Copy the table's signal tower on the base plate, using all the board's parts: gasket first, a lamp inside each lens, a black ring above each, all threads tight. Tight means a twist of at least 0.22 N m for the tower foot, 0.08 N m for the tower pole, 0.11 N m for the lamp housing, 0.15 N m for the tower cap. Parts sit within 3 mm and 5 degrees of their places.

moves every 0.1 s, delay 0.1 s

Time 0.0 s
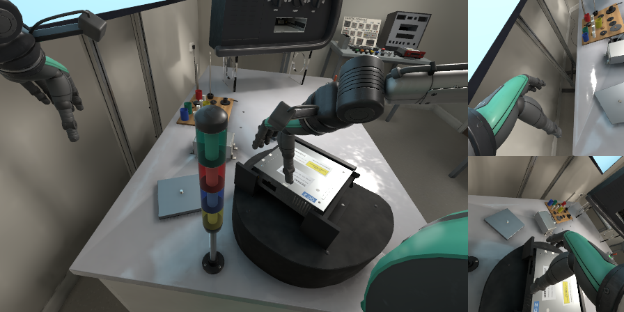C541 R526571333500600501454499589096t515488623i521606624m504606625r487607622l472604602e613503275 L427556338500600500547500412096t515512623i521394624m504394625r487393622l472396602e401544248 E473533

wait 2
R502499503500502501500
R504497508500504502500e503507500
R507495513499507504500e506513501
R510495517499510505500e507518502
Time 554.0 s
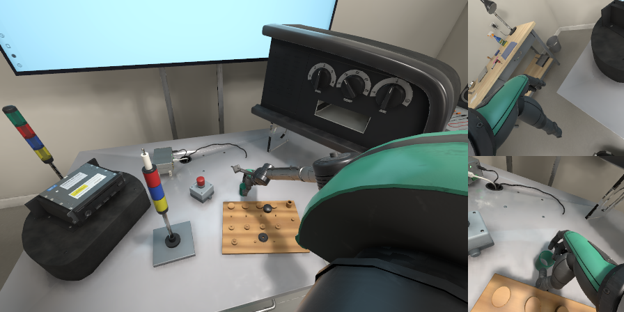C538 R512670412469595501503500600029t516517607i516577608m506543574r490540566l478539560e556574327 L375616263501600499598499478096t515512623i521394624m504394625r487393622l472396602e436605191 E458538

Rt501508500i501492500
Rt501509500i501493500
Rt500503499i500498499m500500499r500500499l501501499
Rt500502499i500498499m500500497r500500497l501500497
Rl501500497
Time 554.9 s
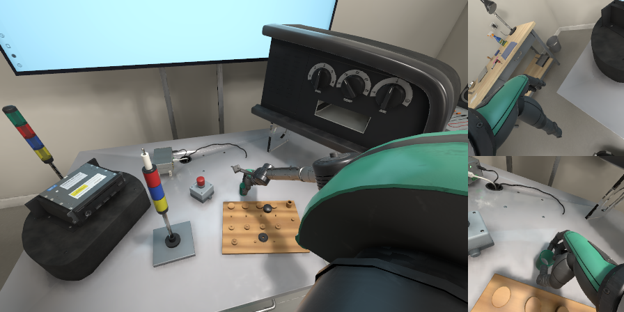C538 R512670412469595501503500600019t516523606i517571607m506543569r490540561l479539555e556574327 L375616263501600499598499478096t515512623i521394624m504394625r487393622l472396602e436605191 E458538

Rt501504499m500500497l500501498
R500498500m500500497r500501498
R500491500m500501498
R498482499e515487503
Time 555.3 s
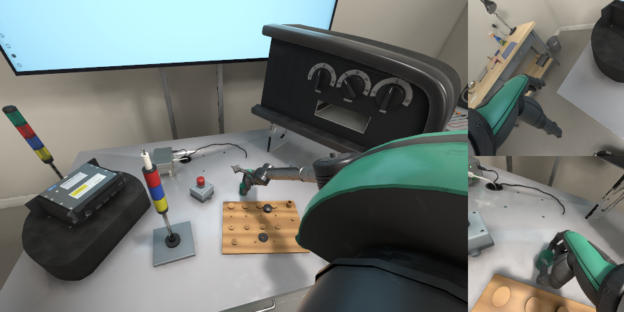C538 R512670412469595501503500600019t517524606i517571607m506544566r490540559l479540553e557574327 L375616263501600499598499478096t515512623i521394624m504394625r487393622l472396602e436605191 E458538

R493472493500499500500m500501499r500501499l500501499
R485464486500498500500
R478456479500497500500
R472451474500496500500
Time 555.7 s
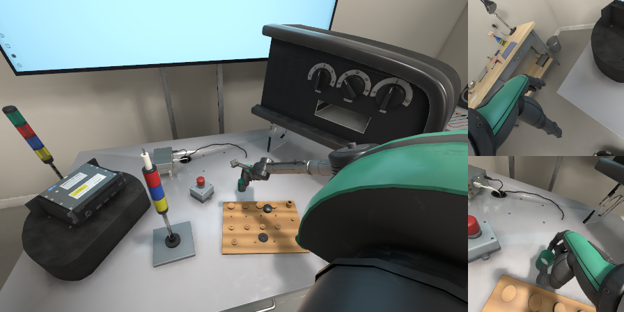C538 R508658408469595501502500600019t517524606i517571607m506545564r490541558l479541552e568565327 L375616263501600499598499478096t515512623i521394624m504394625r487393622l472396602e436605191 E458538

R470448471500495500500t500503500i501496499r499501499
R470447470499495500500
R470447471499494500500
R470447471499494500500
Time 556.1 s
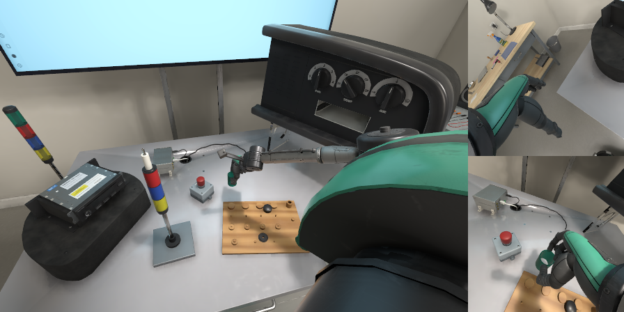C538 R496637397469595500496499600019t517523606i517570607m506545564r490542557l478541552e576556327 L375616263501600499598499478096t515512623i521394624m504394625r487393622l472396602e436605191 E458538

R471447470499494500500
R471447470499494500500
R471447471499494500500e501486503
R471447471499493500500e499487504
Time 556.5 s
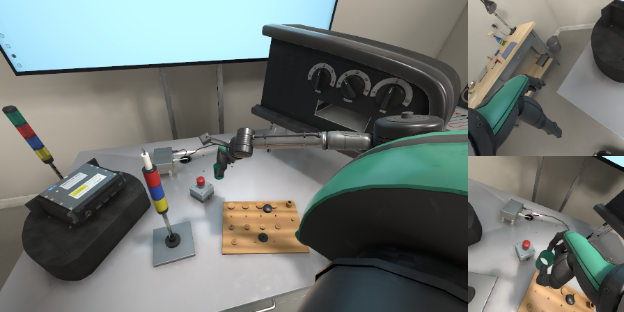C538 R485616384470595497488499599019t517523607i517570607m506545564r489542557l478541552e579550327 L375616263501600499598499478096t515512623i521394624m504394625r487393622l472396602e436605191 E458538

R471446472499493500500
R471447471499494500500
R471446471499494500500
R471446471499494500500
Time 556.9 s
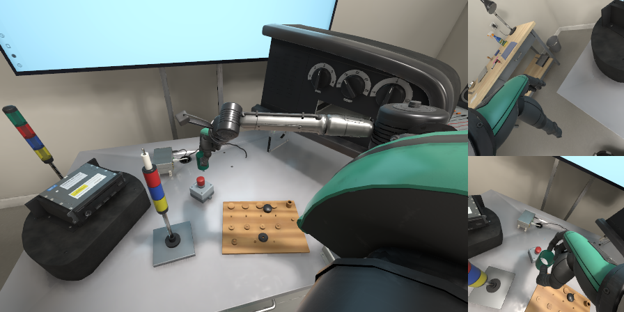C538 R473594373470595495480499598019t517523607i517570607m506545564r489542557l478541552e575547330 L375616263501600499598499478096t515512623i521394624m504394625r487393622l472396602e436605191 E458538

R470446472499494500500
R470447473499495500500
R470449473500495500500e468496513
R470453474500495500500e465493513
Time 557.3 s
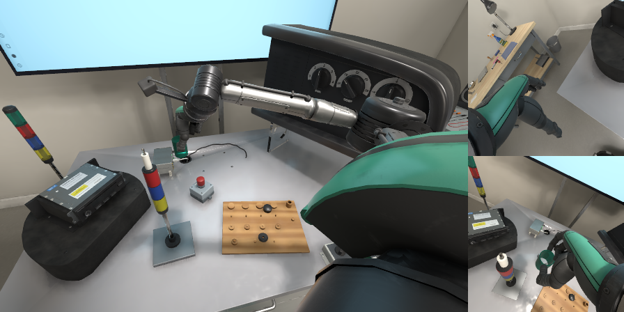C538 R463575363470595492474500597019t517523607i517570607m506545564r489542557l478541552e568547333 L375616263501600499598499478096t515512623i521394624m504394625r487393622l472396602e436605191 E458538

R474463477500496500500
R481477482
R490489491
hold
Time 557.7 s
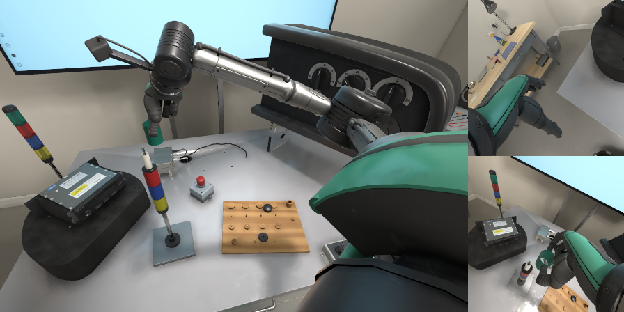C538 R453559352471595491469500595019t517523607i517570607m506545564r489542557l478541552e554545338 L375616263501600499598499478096t515512623i521394624m504394625r487393622l472396602e437605191 E458538

R500500500
hold
R500499500
hold
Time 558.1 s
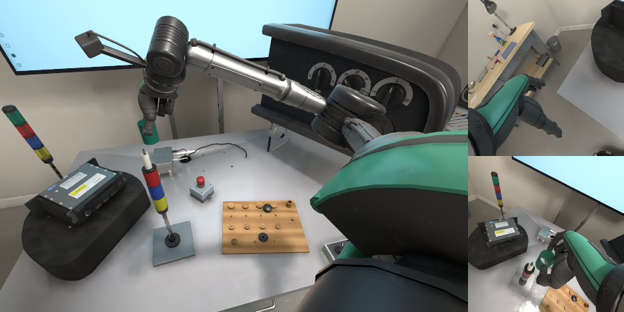C538 R452559352470595491469500595019t517523607i517570607m506545564r489542557l478541552e554545338 L375616263501600499598499478096t515512623i521394624m504394625r487393622l472396602e436605191 E458538

hold
hold
R491504496
R483509493
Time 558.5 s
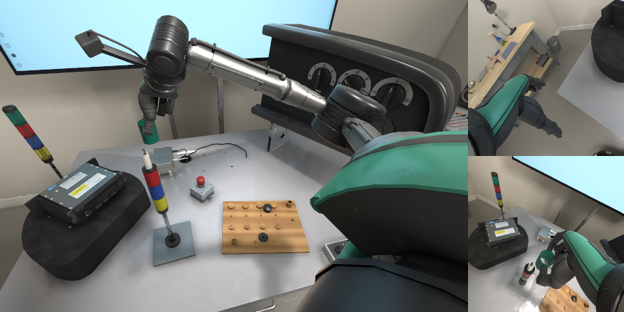C538 R451559352470595491469500595019t517523607i517570607m506545564r489542557l478541552e553545338 L375616263501600499598499478096t515512623i521394624m504394625r487393622l472396602e436605191 E458538

R483519493
R490527496
R496533497
R500532498
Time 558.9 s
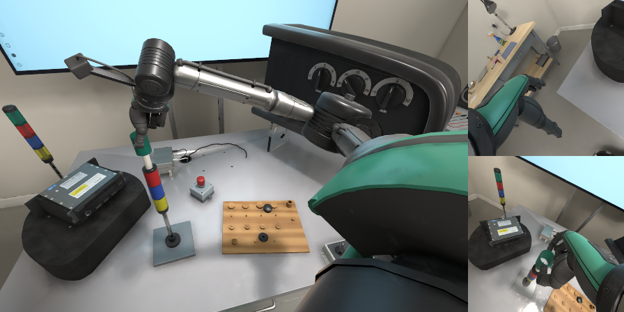C538 R446569350471595490469500595019t517523607i517570607m506545564r489542557l478541552e550549338 L375616263501600499598499478096t515512623i521394624m504394625r487393622l472396602e437605191 E458538

R501524499
R501515499
R500507499
hold
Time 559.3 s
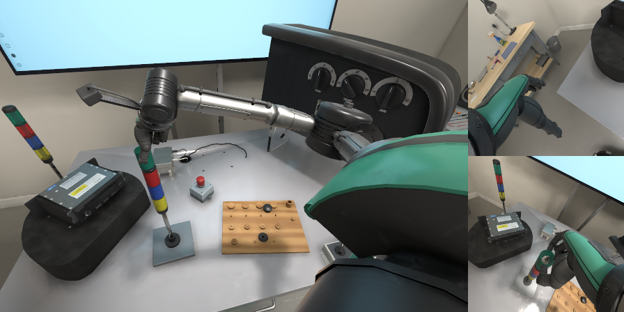C538 R446577350470595491469500595019t517523607i517570607m506545564r489542557l478541552e551552337 L375616263501600499598499478096t515512623i521394624m504394625r487393622l472396602e436605191 E458538

hold
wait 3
R500502501499500500500
R501503501498500500500
R501504501
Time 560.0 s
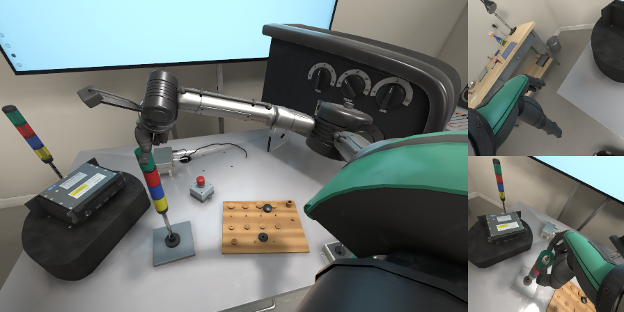C538 R446577350470595490469501595019t517523607i517570607m506545564r489542557l478541552e552552337 L375616263501600499598499478096t515512623i521394624m504394625r487393622l472396602e436605191 E458538

R501504500
hold
Rt500503499i500498500
Rt500501500i500499500
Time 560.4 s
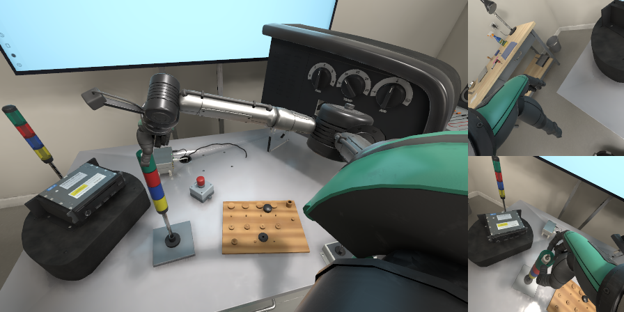C538 R446579350470595489469502595019t517523607i517570607m506545564r489542557l478541552e552552337 L375616263501600499598499478096t515512623i521394624m504394625r487393622l472396602e436605191 E458538

Rt500499500i500501500
Rt500498500
Rt500498500i500502500
Rt500497500i500502500
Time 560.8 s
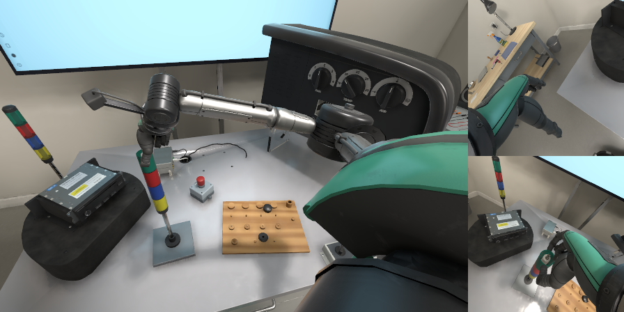C538 R446579350470595489469501595022t517522607i517572608m506545564r489542557l478541552e552552337 L375616263501600499598499478096t515512623i521394624m504394625r487393622l472396602e436605191 E458538

Rt499495500i499505499m500500502r500500501l500500501
Rt499494501i499506500m500499505r500500502l500500503
Rt499496501m500499507r500498506l500499503
Ri499502501m500500506l501497504
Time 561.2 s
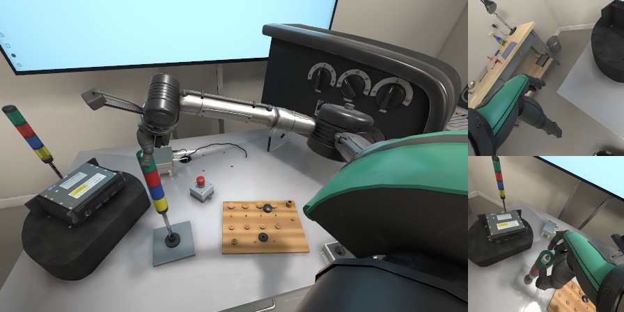C538 R446579350470595489469501595030t516516607i516578607m506544568r490542559l478541554e552552337 L375616263501600499598499478096t515512623i521394624m504394625r487393622l472396602e436605191 E458538

Rm500500504r500500504l501498503
R500498500m500500503r500500502l501499503
R500497500r500500502
Rr500500502
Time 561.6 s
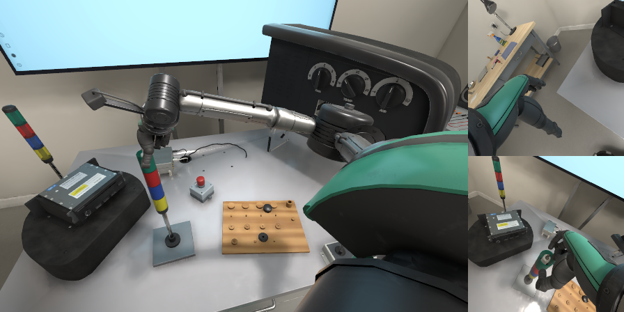C538 R446578350470595489469501595031t516515608i516579608m506544574r490540564l479538558e552552337 L375616263501600499598499478096t515512623i521394624m504394625r487393622l472396602e436605191 E458538

Rl500501501
hold
hold
R510497503
R520495506
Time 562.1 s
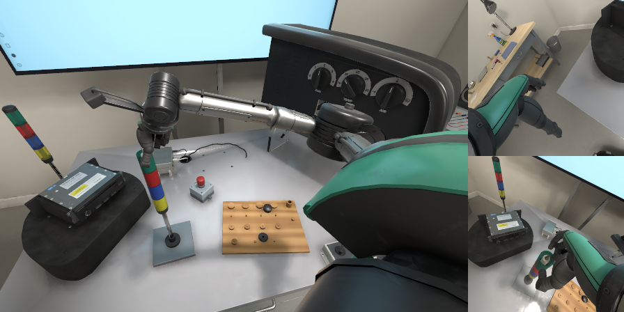C538 R447578350470595489469502595031t516515608i516579608m506544574r490541566l479539559e553552337 L375616263501600499598499478096t515512623i521394624m504394625r487393622l472396602e436605191 E458538

R525502506500498501500e530490495
R526513504500495501500e533492492
R531528504500490500500t500503500i500497500m500500499r500500499
R536542504500484500500t500501499i500499499m500499500r500499500
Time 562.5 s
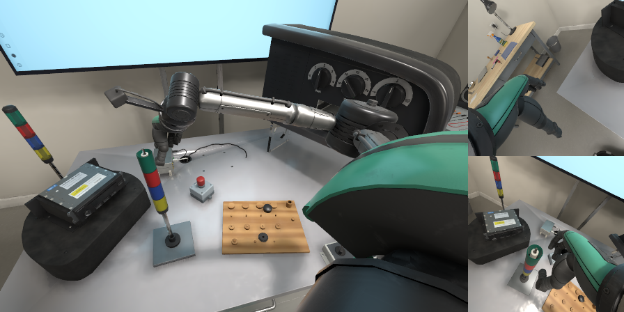C538 R456581352470595488465501594031t516515608i516579608m506544574r490541566l479539559e567549333 L375616263501600499598499478096t515512623i521394624m504394625r487393622l472396602e436605191 E458538

R540550504500481500500t500502500i500498500
R542551504500481500500t500500499i500500499m500500501r500500501
R542551503500480500500
R542551503500479500500i500501500
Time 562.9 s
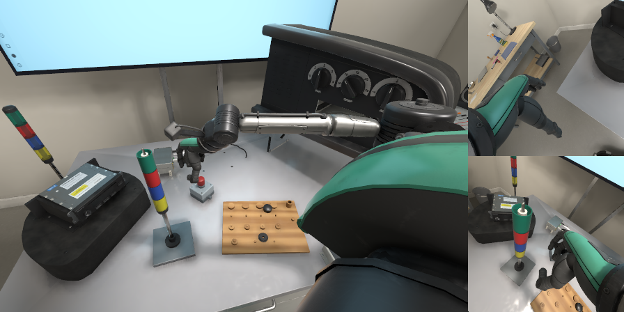C538 R470598353474595482445501583028t516517607i516577608m506543574r490540566l479539559e581546327 L375616263501600499598499478096t515512623i521394624m504394625r487393622l472396602e436605191 E458538

R541550504500479501500
R540548505500479501500
R539546505500480500500
R537543504500481500500
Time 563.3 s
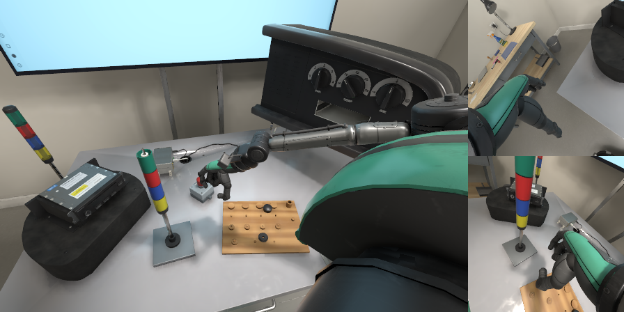C538 R489621355481595474420501561029t516517607i516577608m506543575r490540566l479539559e589542322 L375616263501600499598499478096t515512623i521394624m504394625r487393622l472396602e436605191 E458538

R537543504500481500500
R538544504501480501500
R540546503501479501500
R542548503500479500500
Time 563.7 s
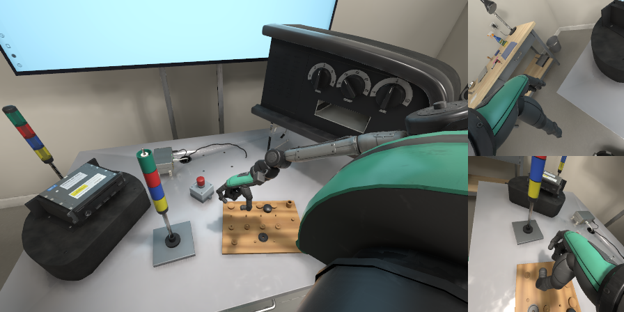C538 R505639357489595471407501537029t516517607i516577608m506543575r490540566l479539559e587547322 L375616263501600499598499478096t515512623i521394624m504394625r487393622l472396602e436605191 E458538

R542548503500480500500
R542548503500481500500
R537543503501484500500e482529502
R527534502501489500500
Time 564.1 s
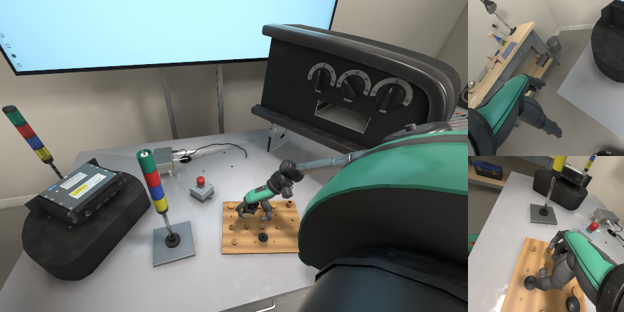C538 R522659358497595468401500511029t516517607i516577608m506543575r490540566l479539559e581560322 L375616263501600499598499478096t515512623i521394624m504394625r487393622l472396602e436605191 E458538

R515521501501494500500
R507511499
hold
hold
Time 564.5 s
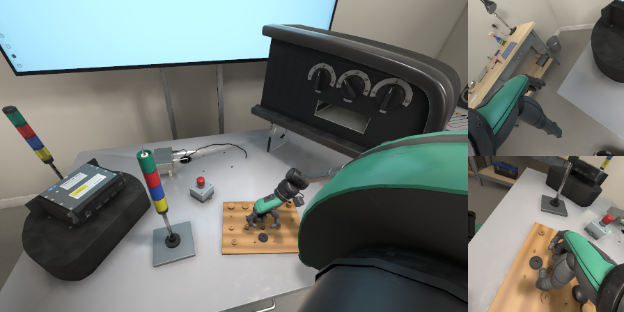C538 R528667358499595469400500503029t516517607i516577608m506543575r490540566l479539559e578564322 L375616263501600499598499478096t515512623i521394624m504394625r487393622l472396602e437605191 E458538

hold
hold
R500507495
R500514489
R500520488
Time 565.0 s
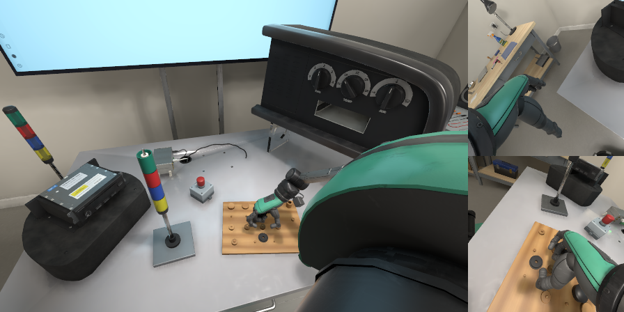C538 R528669357499595469400500503029t516517607i516577608m506543575r490540566l479539559e578566322 L375616263501600499598499478096t515512623i521394624m504394625r487393622l472396602e437605191 E458538

R500521492
R500518496
R500513498
R500507500
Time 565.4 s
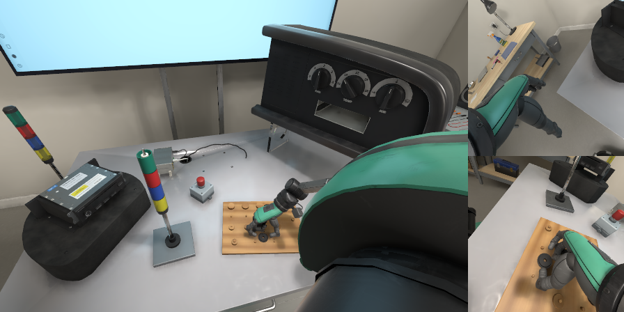C538 R528677354499595469400500503029t516517607i516577608m506543575r490540566l479539559e575571321 L375616263501600499598499478096t515512623i521394624m504394625r487393622l472396602e436605191 E458538

hold
hold
Rt500502500i500497500
Rt501508500i501492500
Rt501512500i501488500
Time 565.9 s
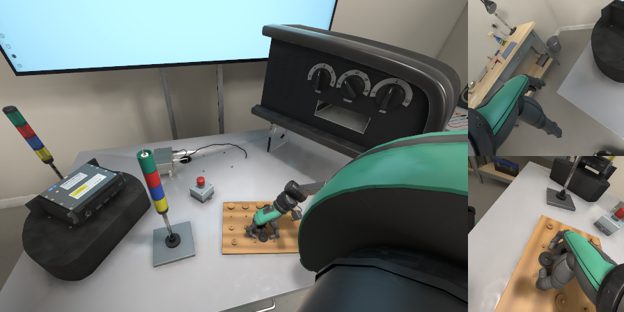C538 R528678354499595469400500503027t516518607i516576608m506543575r490540566l479539559e574571321 L375616263501600499598499478096t515512623i521394624m504394625r487393622l472396602e436605191 E458538

Rt501510500i501489500
Rt500504500i500499500
Rt500497498i501498498m500500499r500500499
Rt500499498i501496498m500500497r500500497l500500497
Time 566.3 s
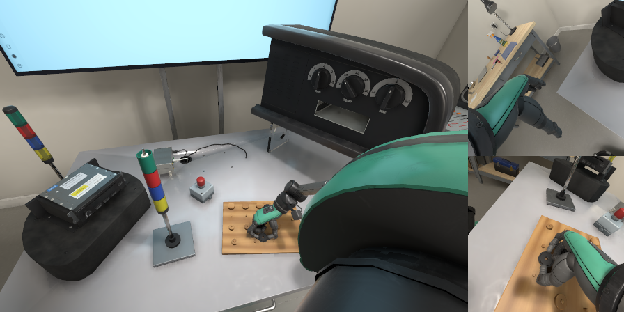C538 R528677354499595469400500503017t517524608i517570608m506543575r490540566l479539559e575571321 L375616263501600499598499478096t515512623i521394624m504394625r487393622l472396602e437605191 E458538

Rl501500497
Rt500504499i500496499m500500497r500500497
Rt500503499i500497500m500500497r500500497l501501498
Rt500502499i500498500m500500497
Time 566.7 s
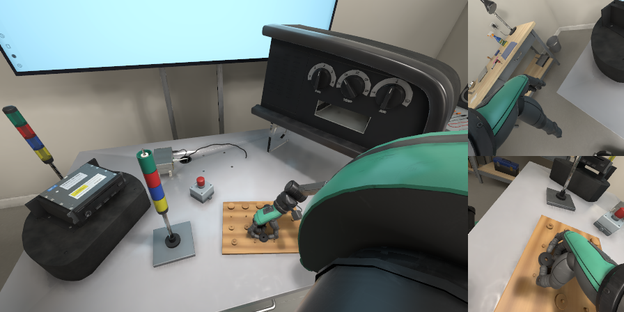C538 R528678354499595469400500503019t517522607i517568608m506544571r490540563l479539556e574571321 L375616263501600499598499478096t515512623i521394624m504394625r487393622l472396602e437605191 E458538

R500498500t500501499m500500497r500501498l500501498
R500491500l500500499
R497481500i501497499
R486469501500502500500
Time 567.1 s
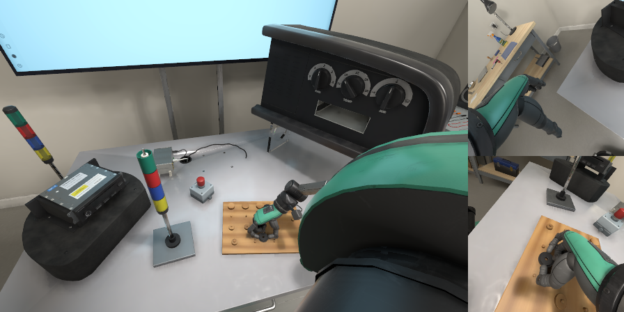C538 R528675354499595469400500503018t517523606i517568608m506544568r490541561l479541554e577568321 L375616263501600499598499478096t515512623i521394624m504394625r487393622l472396602e437605191 E458538

R474461502500504500500
R464453503500505500500
R460447503500507500500
R459443503499508500500
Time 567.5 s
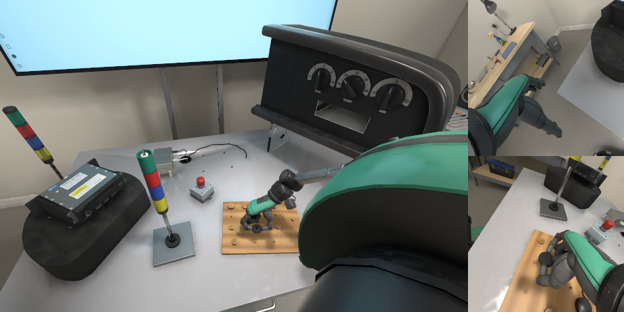C538 R517659355498595470400501509018t517523606i518568608m506544568r490541561l479540554e582557323 L375616263501600499598499478096t515512623i521394624m504394625r487393622l472396602e436605191 E458538

R460442503499508501500
R460441502500508501500i500496498
R461441502500508500500t499502499r500501499
R461441501499509500500t500503499i501495498m500500499
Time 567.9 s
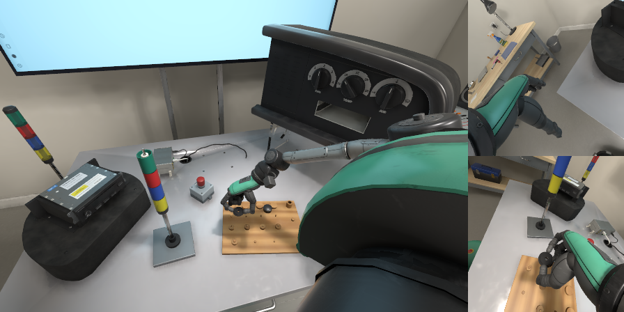C538 R501635356494595470402500520018t517522607i517568608m506544568r490541560l479540554e585548324 L375616263501600499598499478096t515512623i521394624m504394625r487393622l472396602e436605191 E458538

R462441501499509501500t500504499i501494498m500501498r500501498l500500499
R462441501499509501500
R462441501499509500500m500501498r500501498l500501499
R461441500499509500500m500500499l500501499
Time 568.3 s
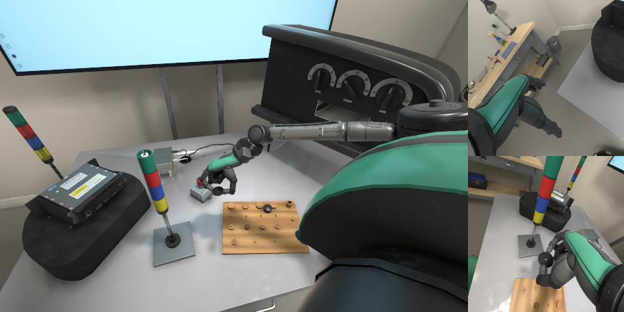C538 R485611356490595471405500532019t518523607i517568608m506545566r490542559l478540553e584545325 L375616263501600499598499478096t515512623i521394624m504394625r487393622l472396602e436605191 E458538

R460441500500509500500
R459443499500508500500
R458444498500508500500e472501516
R457446498500509500500
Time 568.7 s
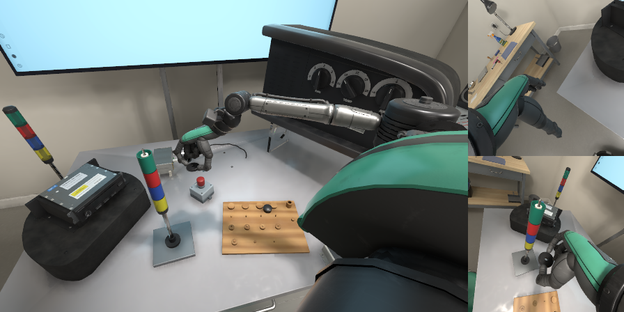C538 R469588356487595472410500543019t518523607i517568608m506545565r490543558l478541552e574546331 L375616263501600499598499478096t515512623i521394624m504394625r487393622l472396602e436605191 E458538

R456450497500508500500t499502498i501495498
R461465497500506500500t499501499i501496499m500500501r500499501
R469480498m500500502l501499501
R483492499r500499502l501499502
